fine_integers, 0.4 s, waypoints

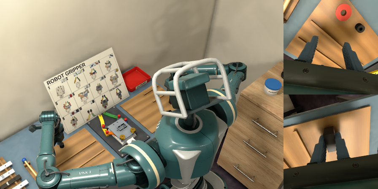R 399 -355 33, 0 0 -100, -100 0 0, 19. L 479 337 108, 0 0 -100, 51 -86 0, 52. Base. Camera -429 694 1386, 51 -49 -71, -67 -74 3
39906,-35505,3302,22220,-22189,-4,1908,47921,33712,10798,-30285,-8279,65,5232,0,0,0

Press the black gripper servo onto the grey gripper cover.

40164,-33073,9382,22227,-22207,-86,998,47917,33717,10802,-30284,-8280,64,5232,0,17,1
